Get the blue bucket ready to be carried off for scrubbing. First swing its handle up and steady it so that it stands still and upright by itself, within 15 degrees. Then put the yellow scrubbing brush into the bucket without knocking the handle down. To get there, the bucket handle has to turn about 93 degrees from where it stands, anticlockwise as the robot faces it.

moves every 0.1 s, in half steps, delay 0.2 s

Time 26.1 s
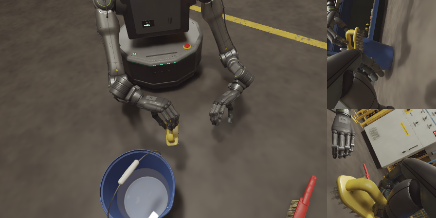C553 R489674360534580451591458494021t517536648i525574649m504575648r485568645l468572630e421696440 L559717386497570429594526522070t517488648i525401649m505401649r485400645l467398630e590713505

R394424487509534477500
R396432472509534477500
R399442459511534477500
R404452443510532475500
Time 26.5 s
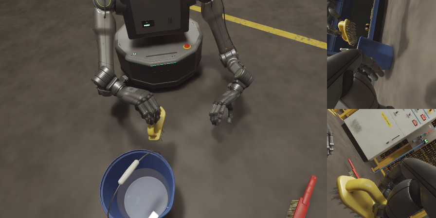C553 R475663359535579449584450479021t517536648i525574649m504575648r485568645l468572630e408694438 L559717386497570429594526522070t517488648i525401649m505401649r485400645l467398630e590713505

R407462432510532475500
R413474420510530475500
R417484411512530474500t503514496i499490497m501496499
R425498403512528474500
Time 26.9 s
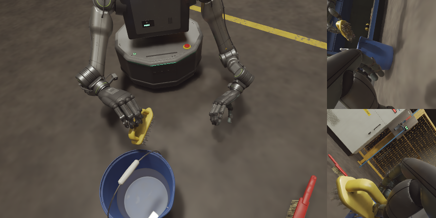C553 R460656351536578448571441462021t517536648i525574649m504575648r485568645l468572630e393689436 L559717386498570429594526522070t517488648i525401649m505401649r485400645l467398630e590713505

R432510397513526476500
R443524394512524481500
R453536392511520485500
R467550397510516491500
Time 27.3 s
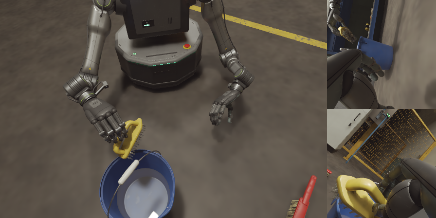C553 R447656334539577449555436447021t518536648i525574649m505575649r485568645l468572630e384683434 L559717386498570429594526522070t517488648i525401649m505401649r485400645l467398630e590713505

R480562402510512498500
R497576412508506508500
R514584421506498515500
R531588431504490524500 L500498500
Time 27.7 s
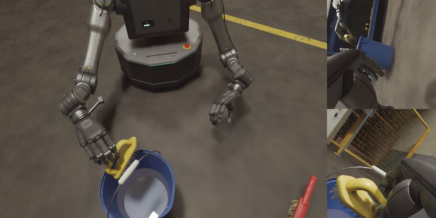C553 R443664320539578451549437440021t518536648i525574649m505575649r485568645l468572630e386680431 L559717386498570429594526522070t517488648i525401649m505401649r485400645l467398630e590713504

R545590440503484530500
R556590451501478537500
R563588462498472542500
R563582472494468543500
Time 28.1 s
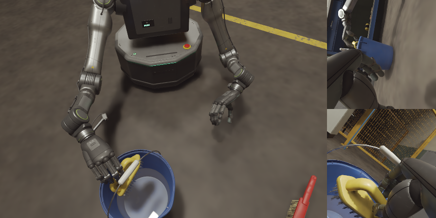C553 R447680308530584456561447441021t518536648i525574649m505575649r485568645l468572630e398673423 L559717386498570429594526522070t517488648i525401649m505401649r485400645l467398630e590713504

R559578480491464541500
R552572487489462540500
R548568493489462538500
R543564498487462538500
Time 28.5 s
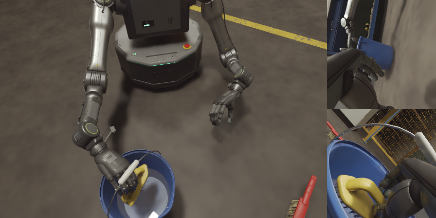C553 R455691304520588457578459453021t518536648i525574649m505575649r485568645l468572630e406666418 L559717386498570429594526522070t517488648i525401649m505401649r485400645l467398630e590713504

R540560503486464536500
R534552506487468532500
R527542508488472528500
R518528508
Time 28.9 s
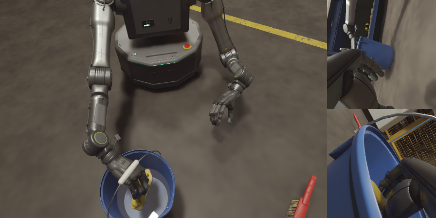C553 R461702303511588454593474473021t518536648i525574649m505574649r485568645l468572630e416657414 L559717386498570429594526522070t517488648i525401649m505401649r485400645l467398630e590713504

hold
R503504505499496504500
Rt501513496i500489496m500497499
R501498504
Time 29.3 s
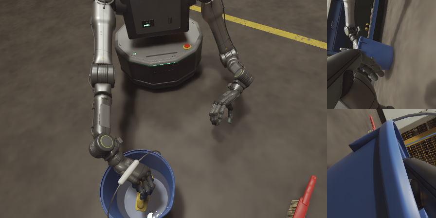C553 R464707303508587451597482483021t518536648i525574649m505574649r485568645l468572630e421651412 L559717386498570429594526522070t517488648i525401649m505401649r485400645l467398630e590713504

hold
hold
hold
hold
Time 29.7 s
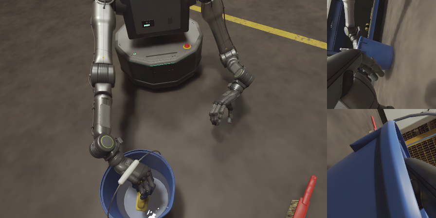C553 R464707303507587451597483484021t518536647i525574649m505575649r485568645l468572630e421651411 L559717386498570429594526522070t517488648i525401649m505401649r485400645l467398630e590713504

hold
hold
R499496506
hold
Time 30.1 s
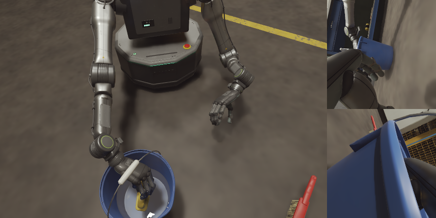C553 R464707303507587452597483484021t518536647i525574649m505575649r485568645l468572630e422651411 L559717386498570429594526522070t517488648i525401649m505401649r485400645l467398630e590713504

R499498504
hold
hold
hold
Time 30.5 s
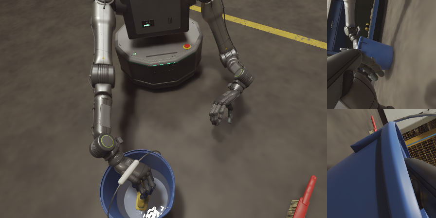C553 R464707303507587452597483483021t518536647i525573649m505575649r485568645l468572630e421652412 L559717386498570429594526522070t517488648i525401649m505401649r485400645l467398630e590713504

hold
R499496502t501507499i499494499m500498500
R497494503t500501500i500499500m500499500
R497492503t500499500i500501500m500501500r500501500l500501500
